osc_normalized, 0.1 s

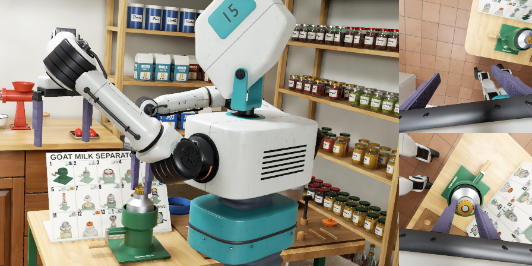R 467 4 1014, 0 0 -100, 99 15 0, 46. L 426 310 1207, 0 0 -100, 0 -100 0, 128. Base. Camera -799 1010 1530, 70 -69 -20, -69 -72 8

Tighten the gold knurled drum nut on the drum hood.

[0.000, 0.003, 0.001, 0.000, -0.003, 0.327, 0.29, 0.000, 0.000, 0.000, 0.000, 0.000, 0.000, -1.00, 0.000, 0.000, 0.000]
